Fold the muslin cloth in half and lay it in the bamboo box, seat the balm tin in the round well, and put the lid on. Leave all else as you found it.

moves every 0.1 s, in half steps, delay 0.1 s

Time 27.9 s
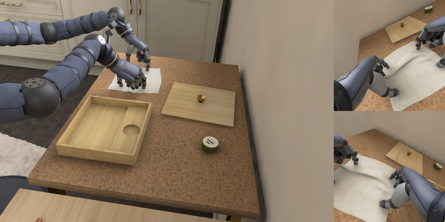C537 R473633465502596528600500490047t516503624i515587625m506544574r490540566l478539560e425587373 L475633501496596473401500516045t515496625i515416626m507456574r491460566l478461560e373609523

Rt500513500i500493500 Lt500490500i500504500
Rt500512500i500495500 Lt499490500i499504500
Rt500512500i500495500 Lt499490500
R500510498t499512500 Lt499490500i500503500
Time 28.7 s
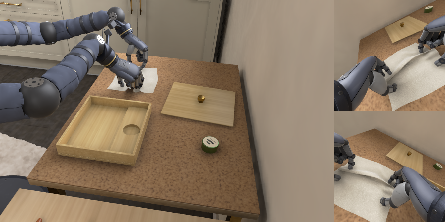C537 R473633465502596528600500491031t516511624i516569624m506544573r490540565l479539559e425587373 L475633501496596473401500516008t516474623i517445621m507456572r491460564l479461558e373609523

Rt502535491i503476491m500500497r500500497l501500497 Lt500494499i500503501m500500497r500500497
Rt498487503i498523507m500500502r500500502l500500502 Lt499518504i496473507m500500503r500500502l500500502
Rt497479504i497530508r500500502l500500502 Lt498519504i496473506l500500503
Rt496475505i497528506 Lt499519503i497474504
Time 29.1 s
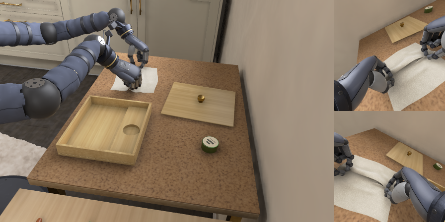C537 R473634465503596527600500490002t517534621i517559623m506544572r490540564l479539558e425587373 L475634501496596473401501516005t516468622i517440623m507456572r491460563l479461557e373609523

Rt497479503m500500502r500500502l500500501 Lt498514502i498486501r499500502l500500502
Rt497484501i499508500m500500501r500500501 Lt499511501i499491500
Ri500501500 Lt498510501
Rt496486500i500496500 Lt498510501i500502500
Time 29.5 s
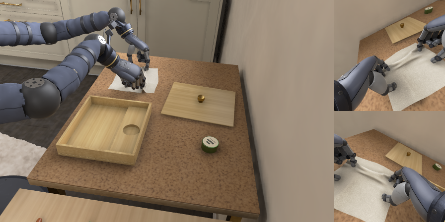C537 R474633464503596528599499490027t516520625i515580626m506544574r490540566l479539559e425587373 L476633501496596473401501516025t516479624i515421625m507456574r490460566l479461560e373609523

Rt496487500i500495500 Li500504500
Ri500495499 Li500505500
hold
Rt496490500 Li501502500
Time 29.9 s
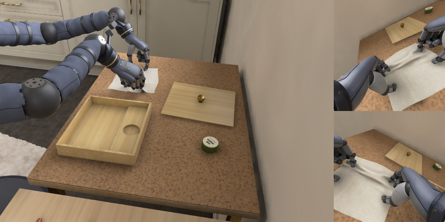C537 R474633464503596528599500490027t516518624i515575625m506544574r490540566l479539559e425587373 L476633501496596473401501516025t516481624i515424625m507456574r490460566l479461560e373609523

hold
Li500501500
R488512503t495491501 L492510503
R486512504i500500501 Lt497508501
R482512504 L490510503
R480512503t496490500 L488510503
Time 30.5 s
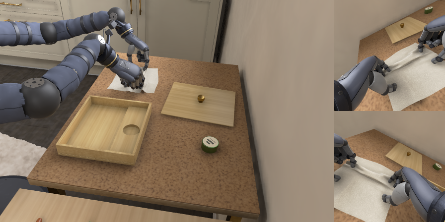C537 R473633465503596528599500490024t515520625i515574625m506544574r490540566l479539559e425587373 L475633501496596473401501516024t516480625i515426625m507456574r490460566l479461560e373609523

R480514503498500502500t496488500 L488510503500500502500
R480514503 L488510503
R480512505 L488510503t497509500
R480512505t497490500 L488510503
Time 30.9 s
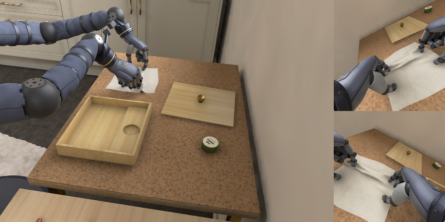C537 R471633465503596528599500489027t514519624i515576626m506544574r490540566l479539559e425587373 L474633501495596473401500516024t515480625i515426625m507456574r490460566l479461560e372609523

R480514505i500497499
R484514504 L492510501t497508500
Ri500497499 L492510501
Rt498490501i500499500
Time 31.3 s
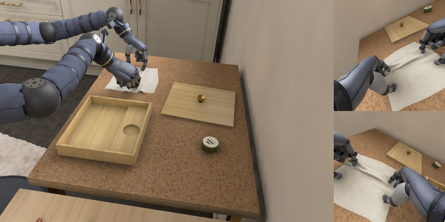C537 R470633465503596527599500490024t514520624i515573625m506544574r490540566l479539559e425587373 L473633501495596473401500516025t515481624i515426625m507456574r490460566l479461560e371609524

Ri500501501
Rt499489501
hold
Ri500501500
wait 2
Rt500489500
Ri500501499
hold
Rt500491501
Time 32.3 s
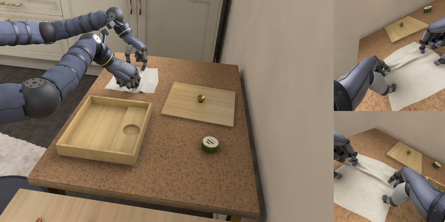C537 R470633465503596527599500490026t514518624i515574625m506544574r490540566l479539559e425587373 L473633501495596473401500516025t515481624i515426625m507456574r490460566l479461560e371609524

R490512503
R488512503 L490510503
R484512504t500491501i500499501 L488510503t498507501
R480510505t500491501 L486508504
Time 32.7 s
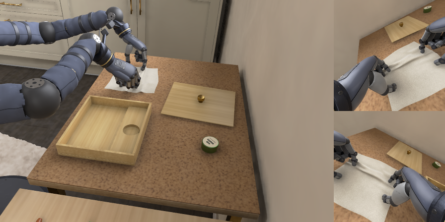C537 R469633465502596527599501490025t515519624i515575625m506544574r490540566l479539559e425587373 L473633501495596473401500516025t515481624i515426625m507456574r490460566l479461560e371609524

R480510505 L486508504
L488508503
R490510503 Lt499508500
Rt499493500
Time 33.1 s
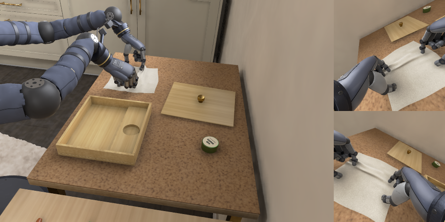C537 R468633465503596527599500490027t516517625i515575626m506544574r490540566l479539559e425587373 L472633502495596473401500516025t515481625i515426625m507456574r490460566l479461560e369609525

Rt499494500
Ri500498499
hold
Rt498495500
Ri500501500 Lt499505500
Rt499496500
hold
Rt499496501
R492500501 L494500501t499504501
R492492501e495496511 L492490501t499503501
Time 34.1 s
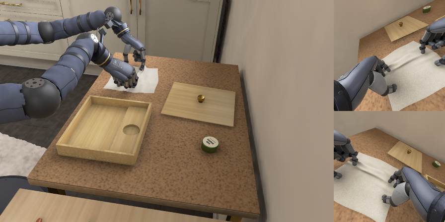C537 R467633465502596527599501490026t515518624i515574625m506544574r490540566l479539559e425587374 L471633502495596473401500516026t515482624i515425625m507456574r490460566l479461560e369609525

R492484501t499498500 L492482501
R492480501t500503499 L494478501t501496500
R494488499t501505499 L496486499t501495499
hold
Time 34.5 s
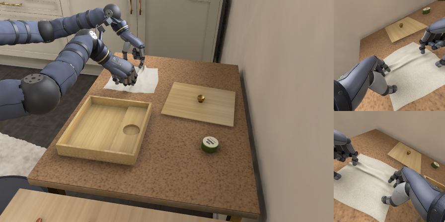C537 R466630466502596527599500490028t514516625i515574625m506544574r490540566l479539559e425584374 L471630502495596473401500516029t514485625i515426625m507456574r490460566l479461560e369608525

hold
hold
hold
hold
Rt500495500i500506500 L494502501t500505500i500495500
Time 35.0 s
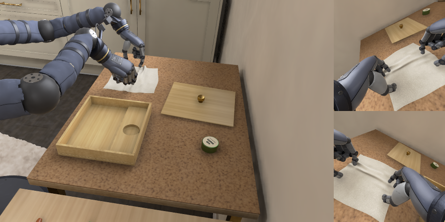C537 R467630466502596527599500490025t515519624i515574625m506544574r490540566l479539559e425584374 L471629502495596473401500516025t515481624i515426625m507456574r490460566l479461560e369607525

R494502499t500486500i500514500 Lt500514500i500487500
R492502499t500479500i500521500 L492502501t500521500i500479500
R492502499t501478500i500520500 Lt501521500i501480500
R492504499t500482499i500515500 L492502501t501518499i501485499
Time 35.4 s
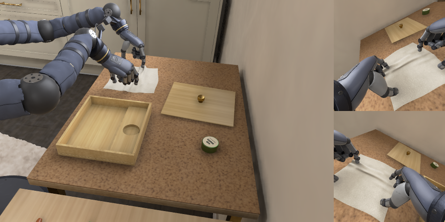C537 R466630466502596527599500490050t515503625i515592625m506544574r490540566l479539559e425584374 L470630502495596473401499516050t515497624i515408626m507456574r490460566l479461560e369608525

Rt500489498i500510498 Lt500511498i500490498
R494504499 L494504501
R494506499 L494506499
R494510499 L496508499t500501500
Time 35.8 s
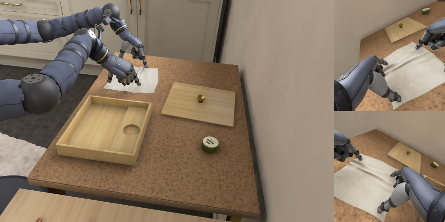C537 R466630466502596527599500490070t515488623i515602625m506544574r490540566l479539559e425584374 L470630502495596473401500516071t515511623i515395624m507456574r490460566l479461560e368608526

R496510499 L496510501
R496512499 L496514501
R496514499 L498514500
R496512499 L498512500
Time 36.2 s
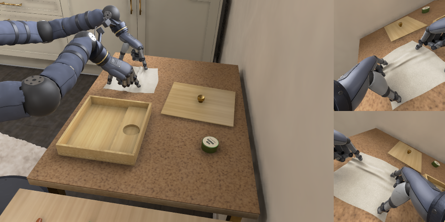C537 R466633466502596527599500490070t515488623i515601625m506544574r490540566l479539559e425585374 L469632502495596473401499516072t515512623i515395624m507456574r490460566l479461560e368609526

R496508499 L496508501
R496506499i500505498
Ri500506498
hold
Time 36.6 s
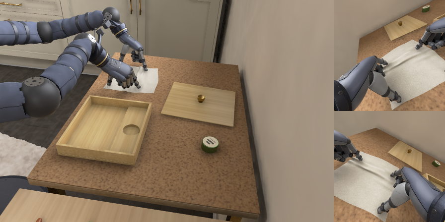C537 R465634466503596527599500490070t515488623i515602625m506544574r490540566l479539559e425586374 L469634502495596473401500516072t515512623i515395624m507456574r490460566l479461560e367609526

Ri500506498
hold
Ri500499500
Rt500509502i500496502 Lt500492502i500508502
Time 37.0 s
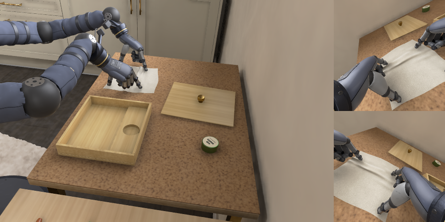C537 R466634466502596527599501490074t515487623i515608623m506544574r490540566l479539559e425586374 L469634502495596473401500516072t515512623i515395624m507456574r490460566l479461560e367609526

Rt500511502i500494502 Lt500490502i500510502
Ri500488502 Li500509501
Rt499508501 Lt500495500i500506500
Rt499506500 Lt500497500i500505500
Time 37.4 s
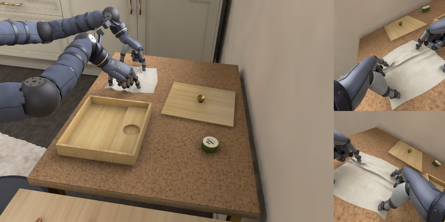C537 R465634466502596527599501490062t516494624i516600625m506544574r490540566l479539559e425586374 L469633502495596473401500516058t516503625i515404625m507456574r490460566l479461560e367609526

R496506499t499506500i499492500 Lt500496500i500506500
Ri499492501 Lt499495500i500507500
Rt499507501i499492501 Lt499495500i500507500
Rt499508501i500492501 Lt500495500i500507500
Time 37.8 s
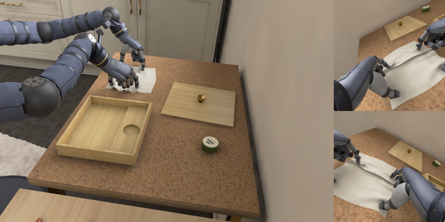C537 R465633466503596527599500490057t516498624i515595625m506544574r490540566l479539559e425586374 L469633502495596473401500516052t516500624i515410625m507456574r490460566l479461560e367609526

Lt500495500i500507500
Rt499506500 Lt500495500i500507500
Rt499506500i500494500 Lt500495500i500507500
Rt499506500i500494500 Lt500495500
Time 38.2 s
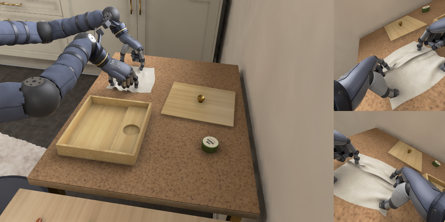C537 R465633466503596527599500490053t516500624i515593625m506544574r490540566l479539559e425586374 L469633502495596473401500516045t516497624i515416625m507456574r490460566l479461560e367609526

Rt499507500i500493500 Lt500494500i500506500
Ri500493500 Lt499495500
Rt500507501i500493501 Lt499495500i500505500
Rt500507501i500492501 Lt499495500i500505500
L498506500
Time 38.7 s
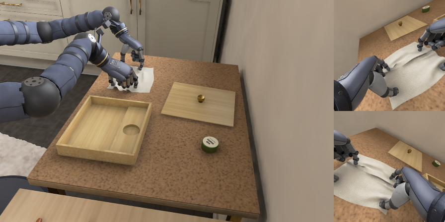C537 R465633466503596527599500490050t516502624i515589625m506544574r490540566l479539559e425586374 L469633502495596473401500516039t516492624i515421625m507456574r490460566l479461560e367609526

Ri500495500 Lt500495500i500505500
R496510501t499505500i500495500 Lt500495500
Lt500495500i500504500
Ri500495500 Lt500495500i500505500
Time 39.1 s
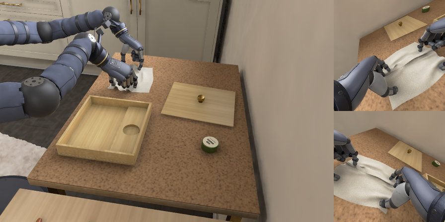C537 R465633466503596527599500490047t516504624i515587625m506544574r490540566l479539559e425586374 L469633502495596473401500516033t515489624i515424625m507456574r490460566l479461560e367609526

Rt499500500 Lt500495500
R498508500 Lt500495500i500505500
Ri500495500 L496506501t500495500i500505500
Ri500494500 Lt499495500i500506500
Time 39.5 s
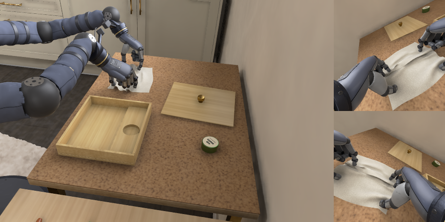C537 R466633466503596527599500490047t516502624i515586625m506544574r490540566l479539559e425586374 L470633502496596473401500516028t516484624i515426626m507456574r490460566l479461560e367609526

Lt499496500i500506500
R496506501 L494506501t499496500i500507499
Rt499501500 Lt500496500i500508499
Ri500494500 L496504501t500496500i500508499
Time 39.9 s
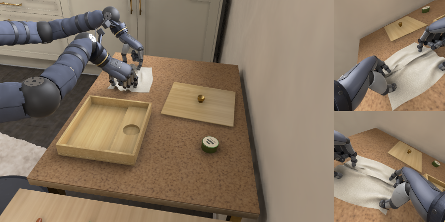C537 R466633466503596527599500490047t516502624i515585625m506544574r490540566l479539559e425586374 L469633502496596473401500516021t515479624i515430626m507456574r490460566l479461560e367609526

Lt500496500i500505500
Rt500506500 L498504500t500495500i500505500
Rt500520500i501481498m500500498r500500498l500500498 Li501505500
Rt502534497i503468494m500500497r500500497 Lt500494500i501505500
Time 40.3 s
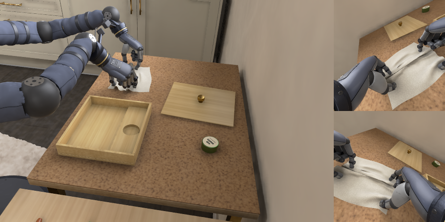C537 R466633466503596527599500490045t515504624i515583625m506544574r490540566l479539559e425586374 L469633502495596473401499516016t515477625i515437626m507456574r490460566l479461560e367609526

R496506499t502539493i504465490m500500497l501500497 Lt500494500i501505500
Rt502536490i503474490m500500497r500500497 Lt500493500i501505500
R500504498t501521492i502485494m500500497r500500497l501501497 Lt499492499i500505500
Rt500509497i501494500m500500497 Lt499490499i500505500
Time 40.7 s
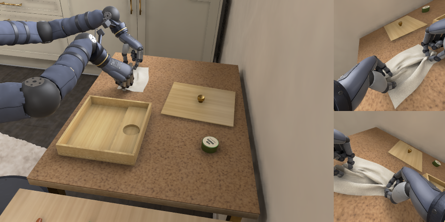C537 R466634466502596527599501490000t517536621i518550618m506544570r490540562l479539556e425587374 L469633502495596473401499516010t516475626i516443626m507456574r490460566l479461560e367609526

Rt500502500i500500503m500500497r500500497l500500498 Lt499491499i500505500
R496502501t500504499i500499501m500500497l500500498 Lt500493499i501506499
Rt500506499i500496500m500500497r500501497l500500498 Lt500493499i501507498
Rt500507498i501494498m500500497l500501498 Lt500492499
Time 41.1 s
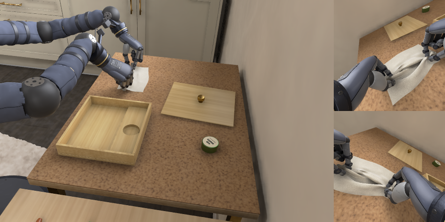C537 R466634466502596527599500490000t516536622i517551621m506544566r491540559l479540553e425586374 L469633502495596473401499516000t515468625i517449625m507456574r490460566l479461560e367609526

Rt500508498i501493498
Rt500510497i501492497m500501498r499501499l500501499 Lt499493500
Rl500501499 Lt499492499
Rt501514496i502488496r499501499 Lt499490499
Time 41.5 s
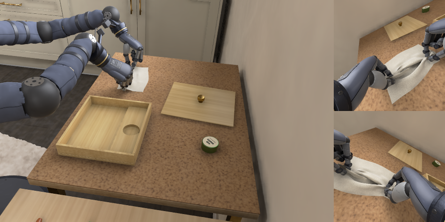C537 R466633466502596527599500490000t516536622i517550622m507544563r490541557l479541551e425586374 L469633502495596473401499516000t515466626i517451625m507456574r490460566l479461560e367609526

Rt501515495i502487495r500501499 Lt499488498
Rt501518493i503484493 Lt500490498i500501500
Rt502523491i504480490r500501499 Lt502477492i503515494m500500498r500499498l500500498
Rt503526489i505477488 Lt504465484i506528486m500500497r500500497
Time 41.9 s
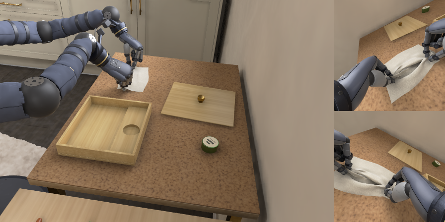C537 R466633466503596527599500490000t516536623i517550623m507545563r490542556l478541551e425586374 L469633502495596473401499516000t515463626i517449626m507456574r490460566l479461560e367609526

Rt503530486i505474485 Lt505459479i508534480m500500497l501500497
Rt503531485i506473484 Li507534480m500500497r500500497
Ri506473484 Lt504458479m500500497r500500497l501499497
R494504501 Lm500500497
R488504502t503532485i506472484 Li507534479m500500497r500499497l500500498
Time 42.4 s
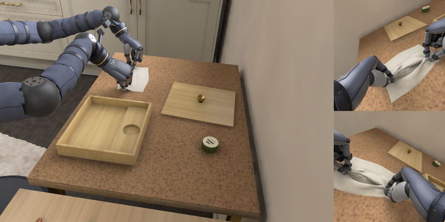C537 R466633466503596527599500490000t516536623i517549623m507545563r490543556l478541551e425586374 L469633502495596473401499516000t515462626i517450625m507456570r490460561l479460556e367609526

R482502502 L496504501m500500497l500500498
R478502505t503533484i506472483 L494504503m500500497r500499497l500500498
R476502505t503534484i506471483 L492504503m500500497l500499498
R474502505t504535484 L492504503r500499498l500499498
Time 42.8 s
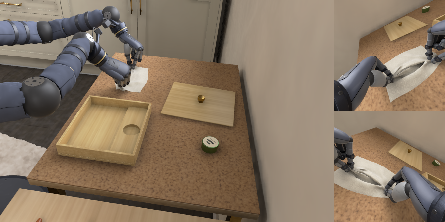C537 R463633466502596527599500490000t516535624i517548624m507545563r490543556l478541551e425586374 L469633502495596473401499516000t514462626i517450625m507456566r490459558l478460553e367609526

R476502505 L492504501m500499498
R478504505t504536483i507470482 L492504501r500499499l500499499
R480506503 L492506501r500498499
R484508502t504536482
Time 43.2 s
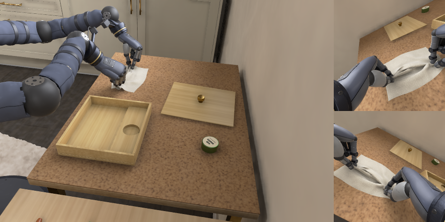C537 R459633467503596527599500490000t516535624i517548624m507545563r490543556l478541551e425587375 L468633502495596473401500516000t513461626i517450625m507455563r490458556l478459551e366609526

R490508501500500500500t504537482i507470481 L494508501
hold
hold
Ri507469481
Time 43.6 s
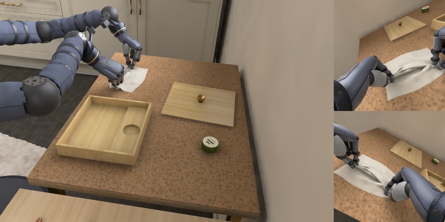C537 R458633468503596528599500490000t516535624i517547624m507545563r490543556l478541551e425587375 L468633502495596473401500516000t513461626i517450625m507455563r490457556l478458551e366609526

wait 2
Rt504538482i507468480
Rt504539482
R496508499t503535485i506471482 Lt506462481i507532481
R502508498t501514496i501493497m500499503r500499502l500500502 L498508500t503486495i502509496m500501503r500502502l501501502
R510508497t500476502i498533504m500498507r500498506l500499503 L504508499t501527502i498469503m500501506r500501503l501501503
R515510494t500455499i498555500m500499507r500498509l500499506 L506508499t500548498i498447499m500501510r500501506l500501505
R519510494t500450496i499553498m500500506l500499504 L508508497t501552497i498448497m500501508r500501505l500501504
